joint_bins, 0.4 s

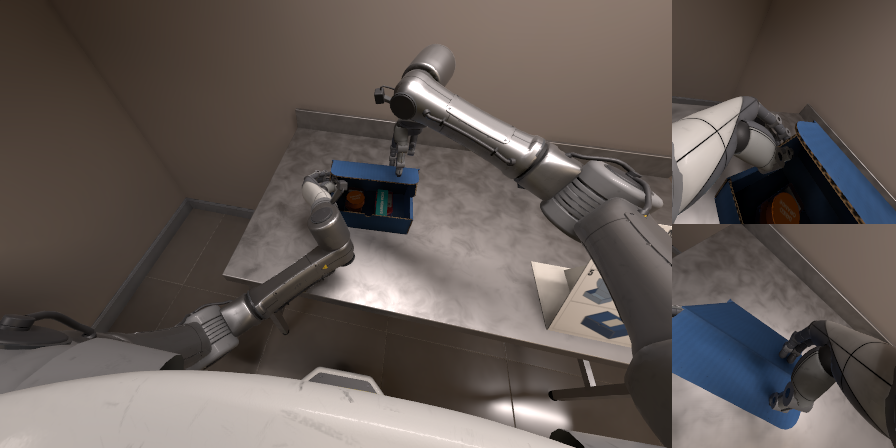R joints 65 30 -54 92 62 -99 65, 662 -57 210, -46 0 -89, 89 0 -46, 59, tips 12 13 134, 26 88 135, 7 88 135, -11 43 71. L joints 15 12 -41 98 -46 -72 148, 663 115 137, 86 -33 -40, -34 -94 4, 0, tips 18 -45 132, 25 -59 133, 5 -60 134, -11 -46 60. Torso joints 789. Base. Camera 127 12 677, 57 10 -81, 17 -99 0

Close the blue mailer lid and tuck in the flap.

127 128 127 129 126 129 128 144 128 128 128 128 128 128 127 128 129 128 128 128 128 128 128 128 128 128 128 0 126 147 142 130 119 132 128 118 134 128 128 128 128 128 128 128
